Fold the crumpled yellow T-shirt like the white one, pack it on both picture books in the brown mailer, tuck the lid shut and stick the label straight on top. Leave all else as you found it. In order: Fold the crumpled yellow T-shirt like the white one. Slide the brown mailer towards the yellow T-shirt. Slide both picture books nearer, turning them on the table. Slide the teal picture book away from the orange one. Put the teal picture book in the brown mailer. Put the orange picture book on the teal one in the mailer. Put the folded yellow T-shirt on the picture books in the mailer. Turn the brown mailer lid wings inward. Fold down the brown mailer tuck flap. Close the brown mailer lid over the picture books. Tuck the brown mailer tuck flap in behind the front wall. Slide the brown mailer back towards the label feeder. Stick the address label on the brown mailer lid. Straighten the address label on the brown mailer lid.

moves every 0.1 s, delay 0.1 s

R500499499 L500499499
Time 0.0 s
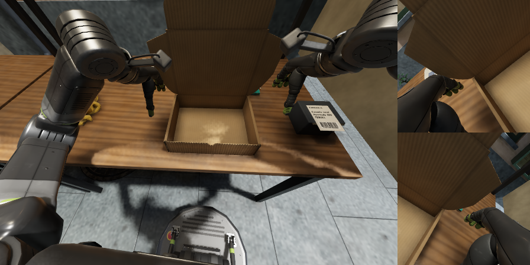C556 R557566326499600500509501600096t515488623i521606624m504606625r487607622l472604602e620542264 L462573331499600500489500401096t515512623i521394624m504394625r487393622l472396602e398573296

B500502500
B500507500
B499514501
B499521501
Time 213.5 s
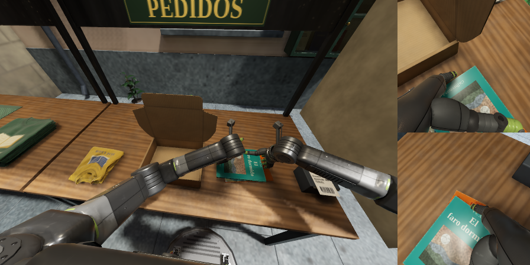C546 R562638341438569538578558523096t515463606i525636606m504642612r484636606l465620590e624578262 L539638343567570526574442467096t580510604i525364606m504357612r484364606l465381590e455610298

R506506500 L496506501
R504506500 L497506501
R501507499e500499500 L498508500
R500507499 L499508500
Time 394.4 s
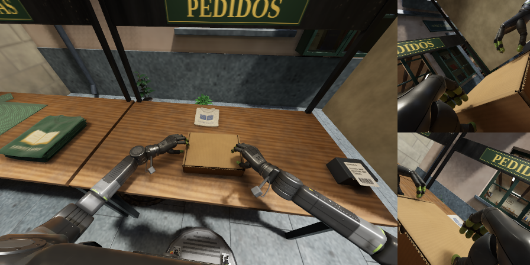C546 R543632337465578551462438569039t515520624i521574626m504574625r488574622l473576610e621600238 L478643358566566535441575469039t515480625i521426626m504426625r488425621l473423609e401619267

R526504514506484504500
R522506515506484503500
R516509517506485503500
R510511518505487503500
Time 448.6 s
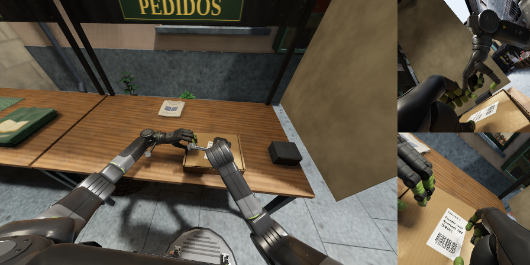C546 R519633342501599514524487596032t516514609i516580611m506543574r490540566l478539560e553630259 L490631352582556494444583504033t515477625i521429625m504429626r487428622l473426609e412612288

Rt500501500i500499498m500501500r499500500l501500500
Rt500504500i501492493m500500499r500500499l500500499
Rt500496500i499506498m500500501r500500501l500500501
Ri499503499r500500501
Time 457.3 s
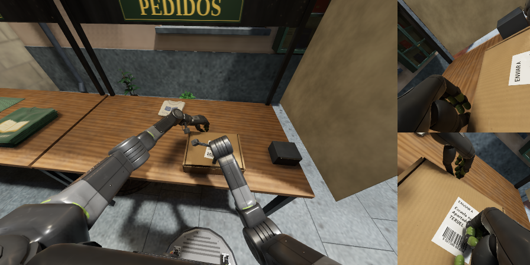C546 R520645347497600496524505597008t517516607i520535572m506543574r490540566l479539560e547629261 L507647394532594514414535463003t515462624i521444625m504444625r487443622l473442609e441592312

L501500496
L501500496
hold
hold
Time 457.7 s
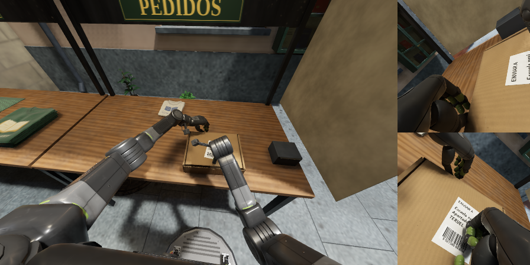C546 R520645346497600496524505597008t517516607i520535572m506543574r490540566l479539560e547629261 L507647393532594514414535463002t513462624i521444625m504444625r487443622l473442609e439593311

Lt502501500
Lt503501500
hold
Lt503502501
L501499497t504503501
hold
L501500496
L501501495t505503501
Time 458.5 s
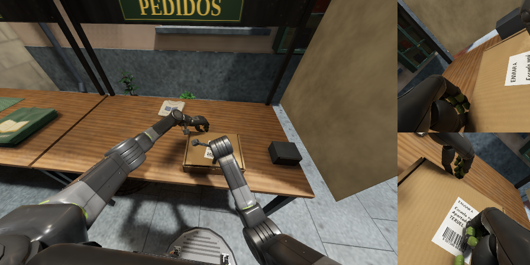C546 R520645346497600496524505597008t517516607i520535572m506543574r490540566l479539560e547629260 L507646393532594514414535463001t513461624i521444625m504444625r487443622l473442609e438594311

L501501494
L501501494t506504502
L501501494t507505502
L501502494t508506502
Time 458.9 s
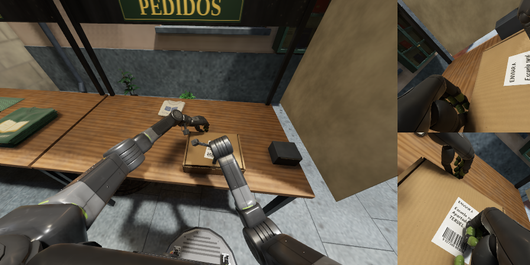C546 R520645346497600496524505597009t517516607i520535572m506543574r490540566l479539560e547629260 L507646392532594514414535463001t512460624i521444625m504444625r487443622l473442609e437594311

hold
Lt509506502
Lt510507502
hold
Lt511507501
Lt511507501
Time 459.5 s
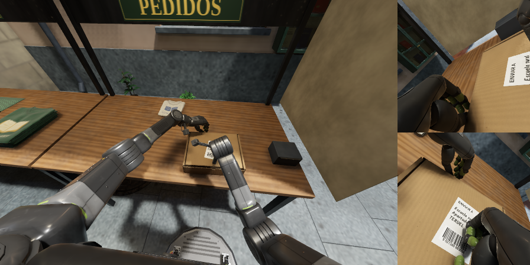C546 R520645346497600496524505597009t516516607i520535572m506543574r490540566l479539560e547629260 L506646392532594514414535463001t512461624i521444625m504444625r487443622l473442609e436594311

Lt512508501
R502503502
Lt511508502
R503503503e498501499
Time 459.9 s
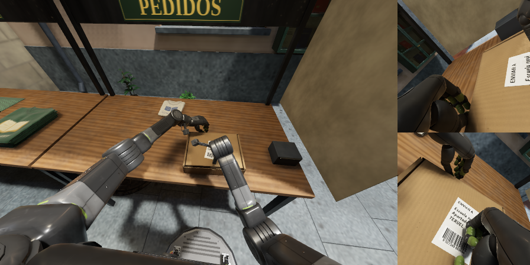C546 R520645346497600496524505597009t516515607i520535572m506543574r490540566l479539560e547629260 L506646392532594514414535463001t515461623i521444625m504444625r487443622l473442609e436594311

R503503503e498501499
R503503504e498501499 Lt511508502
hold
R503503504
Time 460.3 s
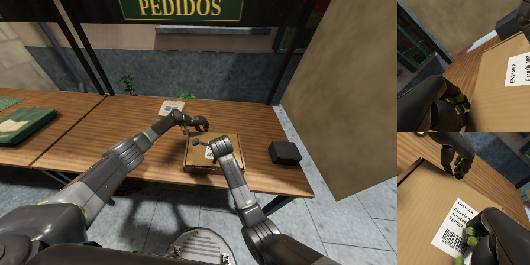C546 R520645347497600496524505597011t516514607i520535572m506543574r490540566l479539560e546629261 L506646392532594514414535463002t515462624i521444625m504444625r487443622l473442609e436594311

R503503504 Lt511508502
R503503505
hold
hold
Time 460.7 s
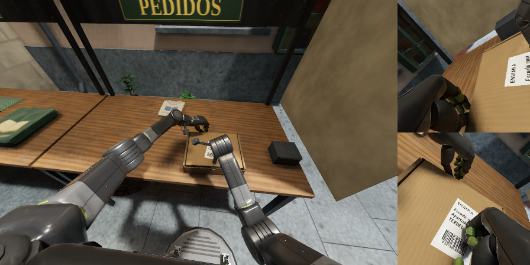C546 R520645347497600495524505597012t516513608i520535572m506543574r490540566l479539560e546629261 L506646392532594514414535463003t514462624i521444625m504444625r487443622l473442609e436594311

hold
R503503504502500499500 Lt512508501
R503502503504500499500
R503502503504501499500e509502498
R503502503504501499500e511501499 Lt512509502
R503501503504501499500e511501500
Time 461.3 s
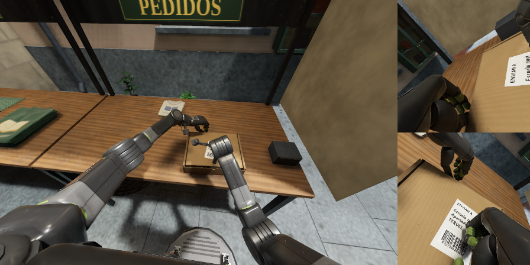C546 R520645347497600498524503597012t516512608i520535572m506543574r490540566l479539560e547629261 L507646392532594514414535463002t515461624i521444625m504444625r487443622l473442609e437594311

R503500503505500499500e509501498
R503500503505500499500e509501498
R503500503504500499500e510501499 L501504494
R503500503504501499500e509500500
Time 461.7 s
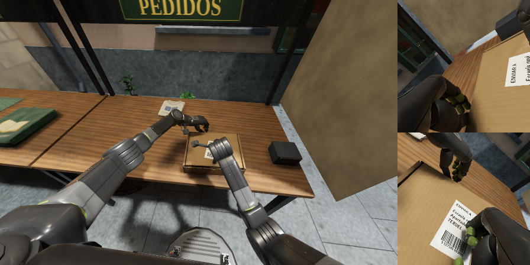C546 R520644347498600502523499597012t516512608i520535572m506543574r490540566l479539560e550629260 L506646392532594514414535463003t515462624i521444625m504444625r487443622l473442609e437594311

R503499503504501499500e509500501
R503498503505501499500
R502497503505500499500
R502496503504500499500
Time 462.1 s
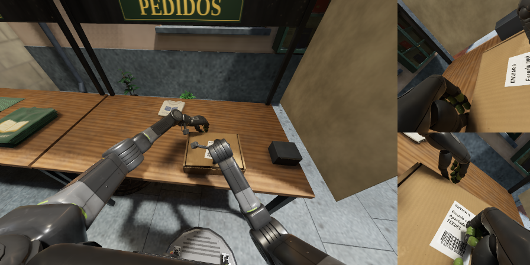C546 R520644347499600505524495597012t516512608i520535572m506543574r490540566l479539560e553629260 L506646392532594514414535463003t515463625i521444625m504444625r487443622l473442609e436594311

R502495503504500499500
R502495503 Lt511507501
hold
Lt510505501
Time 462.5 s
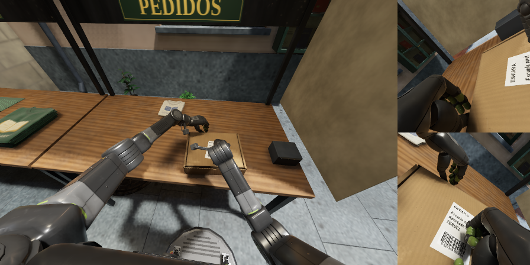C546 R520643347501600509523491597012t515512609i520535572m506543574r490540566l479539560e554630259 L506646392532594514414535463004t516464625i521444625m504444625r487443622l473442609e436594311

hold
Lt509505501
Lt509504501
R501496502502501500500
R500495503 Lt508504501
R500495503502501500500
R500495503 Lt508504501
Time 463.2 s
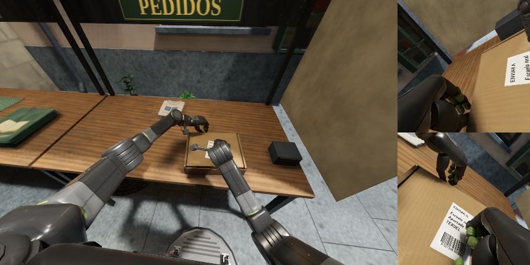C546 R521643347501600510524490597012t515512609i520535572m506543574r490540566l479539560e554630258 L506646391532594514414535463004t516463625i521444625m504444625r487443622l473442609e436594310

R501497501501500500500
R501497499 Lt501500500
R501497498502500500500
R501497498 Lt499499499
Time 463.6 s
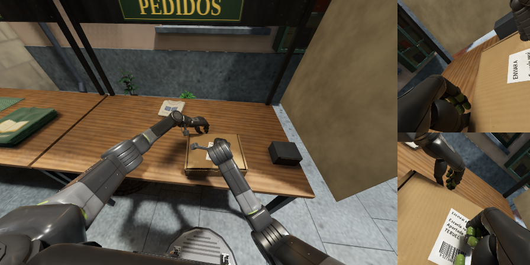C546 R521642348501599512524489596007t516517607i520535572m506543574r490540566l479539560e554630259 L507647390532594514414535463007t523466626i521444625m504444625r487443622l473442609e435595310

R501497498 Lt497498499
R500497499501500499500 Lt496498499
L501499499t495498499
Lt495499500
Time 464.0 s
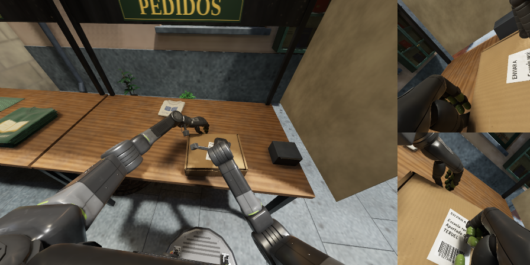C546 R521641348501599513524487596007t516517607i520535572m506543574r490540566l479539560e554630259 L506647390532594514414535463004t520464625i521444625m504444625r487443622l473442609e435595310

hold
Lt498499500
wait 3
R500499499
hold
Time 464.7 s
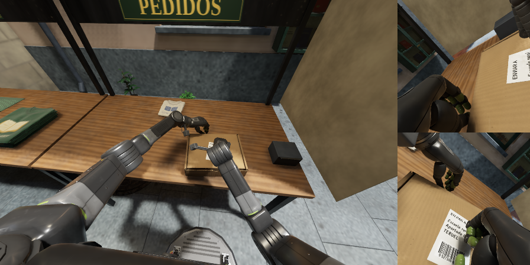C546 R520641348502599513524486596007t516517607i520535572m506543574r490540566l479539560e554630259 L507647390532594514414535463003t515462624i521444625m504444625r487443622l473442609e435595310

hold
R500499496499499501500 L503498500499500500500
R500499492498498501500 L506498502498499499500
R500500489497496501500 L511497502497499498500
R500501488496495501500e497503494 L513497502496498498500
R499502490495496501500e493503494 L516497500496499498500
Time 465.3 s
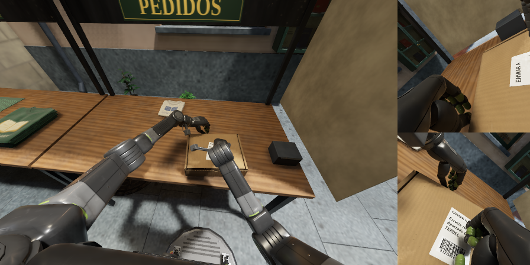C546 R520641346501599511522489597007t516517607i520535572m506543574r490540566l479539560e555630258 L508647391533594512415535461003t515462624i521444625m504444625r487443622l473442609e438594310

R499503492495498501500e489502495 L517498499496499498500
R499503494496500501500e491501496 L518499498496500498500
R499505495496500501500e491501497 L517499498496500498500
R499505497497500501500e493500498 L512499498496500499500
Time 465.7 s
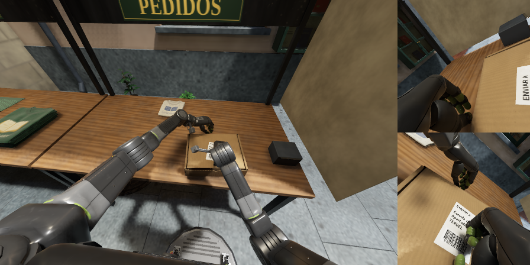C546 R520643343499600505518495598007t516517607i520535572m506543574r490540566l479539560e552631256 L515646391535593507416535458003t515462624i521444625m504444625r487443622l473442609e445592312

R500505498497500500500e495500499 L507499497497500499500
R501504500e497500499 L502498496
R501504501 L501498495
R500502503
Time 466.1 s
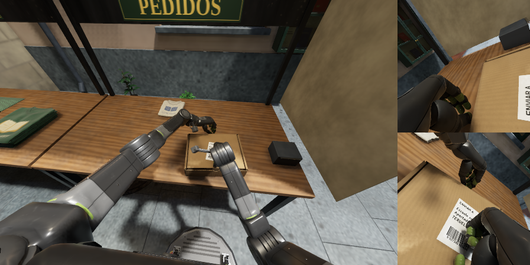C546 R519645342499600501518499598007t516517607i520535572m506543574r490540566l479539560e549631255 L518646390537593503417535457003t515462624i521444625m504444625r487443622l473442609e450590312

R500502504 L500500497
R501502505
R501502504
R502502504 L500499498
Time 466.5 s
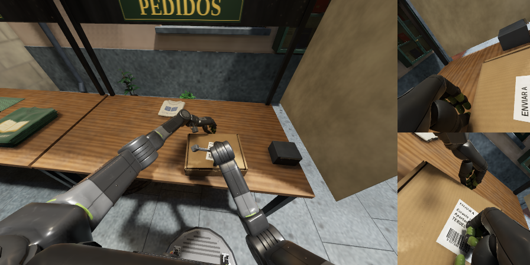C546 R520645344499600501518499598007t516517606i520535572m506543574r490540566l479539560e549631256 L518646390537593503417535457003t515462624i521444625m504444625r487443622l473442609e449591312

R502501504e497500500
R502501505e496500500 L500499497
R502502506e497499500 L501499497
R502502506e499499501 L501500495
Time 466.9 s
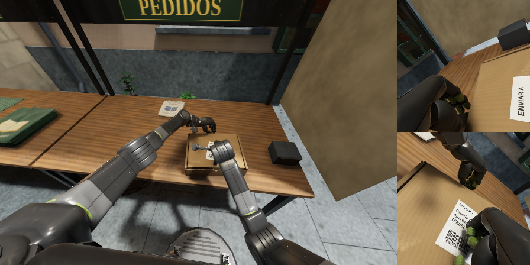C546 R520645345498600501518499598008t516516607i520535572m506543574r490540566l479539560e548630257 L518646389537593504417535457002t514461624i521444625m504444625r487443622l473442609e448592312

R502502506 L501500494t503502501
R502502505501500500500
Lt507504502
Lt508505502
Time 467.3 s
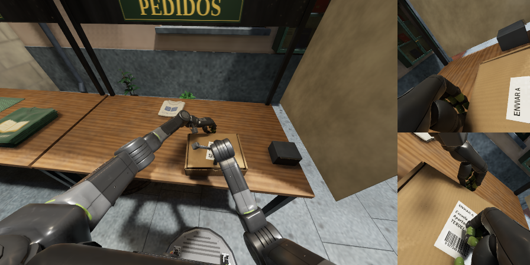C546 R520645346498600501518500598011t516513608i520535572m506543574r490540566l479539560e547630258 L518646388537593504417535457000t510459623i521444625m504444625r487443622l473442609e445593312

R502503504 Lt510506502
Lt511506502
Lt512507502
R502502504502501499500 Lt512507502
R502502505503501499500 Lt513508502
R502502505504500499500e507501500 Lt513508502
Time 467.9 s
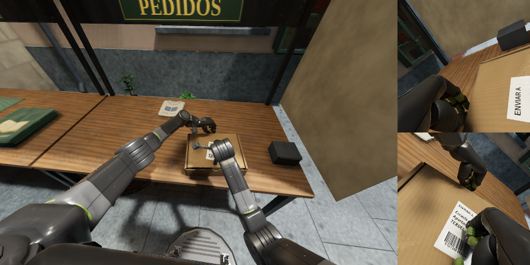C546 R520645346499600501518499598012t516512608i520535572m506543574r490540566l479539560e547630258 L518646388537593504416535457000t511460624i521444625m504444625r487443622l473442609e446593312

R502501505504500500500e509501500 Lt514508502
R503501505504500500500e509501500 Lt514509502
R503501505504501499500e507500500 L503501495t515509502
R503501505504501499500e507500500
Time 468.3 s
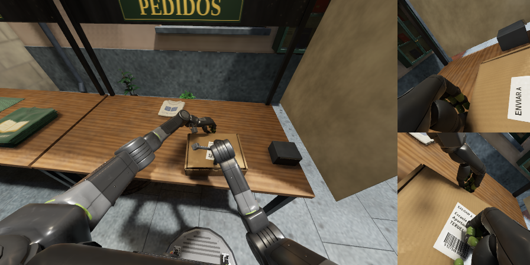C546 R520644346498600504518497598013t516511608i520535572m506543574r490540566l479539560e549630258 L518646389537593504416535457001t512460624i521444625m504444625r487443622l473442609e446593312

R502500505504501499500e507500501 Lt515509501
Re507500501 Lt516509501
R503500505504500499500
R503499505504500499500 L502502494t517510502
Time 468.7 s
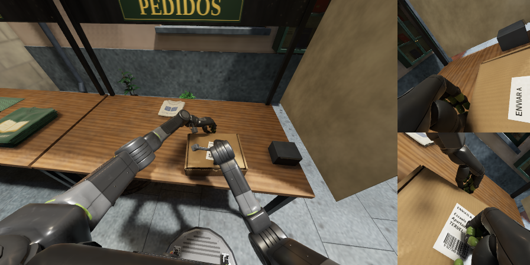C546 R520644346499600506518494598013t516511609i520535572m506543574r490540566l479539560e551630257 L518646388537593504416535458001t513460623i521444625m504444625r487443622l473442609e446593312

R503499505504501499500e507500501 Lt517511502
R502498505504501499500
R502498505504501499500 Lt517511502
R502497505505500499500
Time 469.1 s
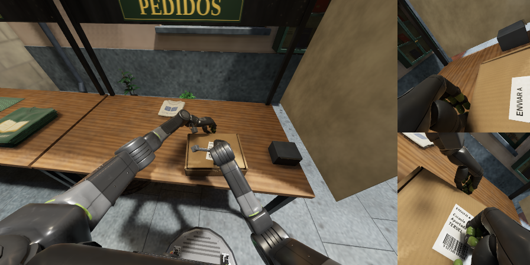C546 R520643346500600509518492598014t516510609i520535572m506543574r490540566l479539560e553630257 L518646388537593504416535458002t514461623i521444625m504444625r487443622l473442609e446593312

R502496505 L502503493
R502496505504501500500 L502503492t517510502
R502495505504501500500 Lt516510502
R502495505505501500500
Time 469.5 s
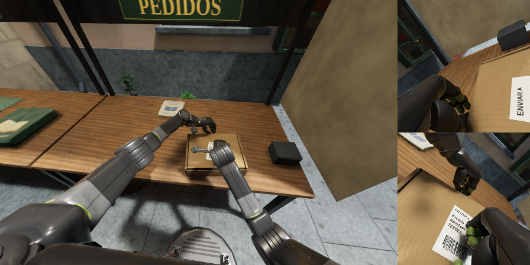C546 R520643346501599511518489598015t516510610i520535572m506543574r490540566l479539560e554631256 L518646388537593504416535458003t515463624i521444625m504444625r487443622l473442609e445593311

R502494505
R501495505 Lt516508502
hold
hold
Lt516507501
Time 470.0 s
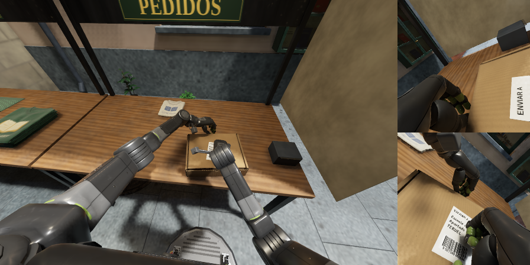C546 R520643346501599514518486597015t515509610i520535572m506543574r490540566l479539560e554631255 L517646388537593504416535458005t515464625i521444625m504444625r487443622l473442609e445593311

Lt516506500
R501495505
R501494505503500499500 Lt515506500
R501494505504500499500
R501493505
R502493505504501500500 Lt515507501
hold
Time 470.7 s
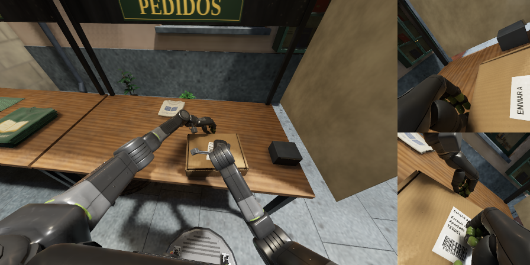C546 R520642346502599515517485597015t515509610i520535572m506543574r490540566l479539560e555631255 L517646388537593503416535458003t516463624i521444625m504444625r487443622l473442609e445593311

R501494505504501500500
R500497501 Lt507503500
R500497499502500500500 Lt501500500
R500497498502500499500 Lt498499500
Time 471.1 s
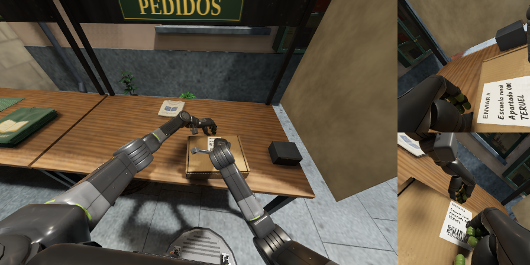C546 R520641348502598519518481596007t516517607i520535572m506543574r490540566l479539560e555631255 L518647387537593503416534457009t529468625i521444625m504444625r487443622l473442609e444594311

R500497498502500499500 Lt496498500
R500497498502500500500 Lt495498500
Lt494497500
R500498499501500500500 Lt491496499
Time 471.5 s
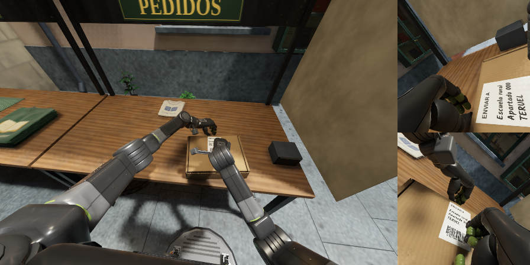C546 R520640348503598521518479596007t516517607i520535572m506543574r490540566l479539560e555631255 L518647387537593503416535457007t525466625i521444625m504444625r487443622l473442609e444594311

Lt492497499
hold
hold
R500496496502499500500 L498491501t499505500i500494500m500494500r500495500l500494500
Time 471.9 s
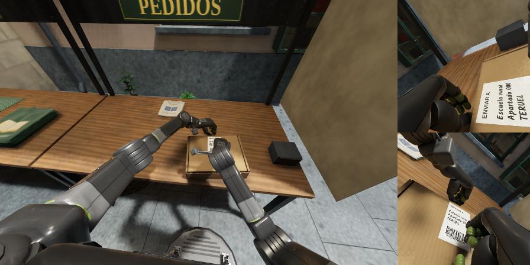C546 R520639348503597522518478596007t516517607i520535572m506543574r490540566l479539560e555631255 L518647387537593503417535457003t516463624i521444625m504444625r487443622l473442609e444594311

R501492491505498499500 L495482503t499511500i500489500m500488500r500489500l499490500
R501489484509497498500 L493474505t499516500i500485500m500488500r500484500l499485500
R502487478512497498500 L492473505500499501500t500517500i500483500m500484500r500488500l500487501e487487506
R503489472515496498500 L493475502500496503500r500489500l500488500e482487506
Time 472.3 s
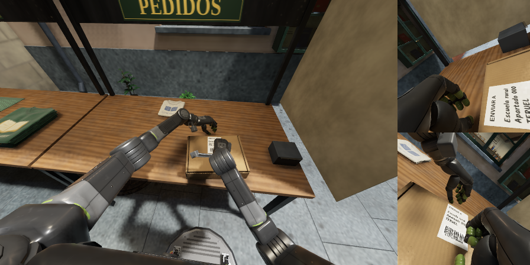C546 R521637346503596528516472595007t516517607i520535572m506543574r490540566l479539560e557632251 L517642388537593503417535457022t515472624i521435625m504434625r487434622l472433609e441592311

R506491467517496498500e531505461 L494479499500493504500m500492500e476488504
R509494461518495498500e538502454 L496485494500492505500
R512495457518495498500 L498487492500491505500
R513497457518495498500 L499490491500491505500
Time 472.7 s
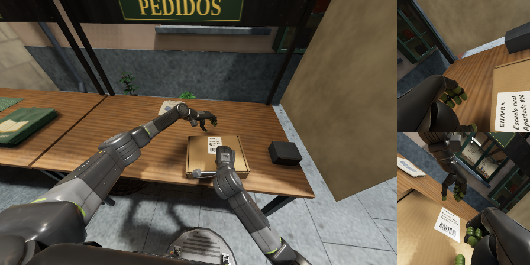C546 R523633335504588547510453588007t516517607i520535572m506543574r490540566l479539560e568634238 L514635389532595506418531451045t515483624i521423625m504423625r487423622l472421609e434588313

R512498461518496498500 L499492491500491505500
R510499469516496499500 L498495491499490505500
R508500477514496499500 L499496491498489504500
R506501484510497499500 L500498491496486504500
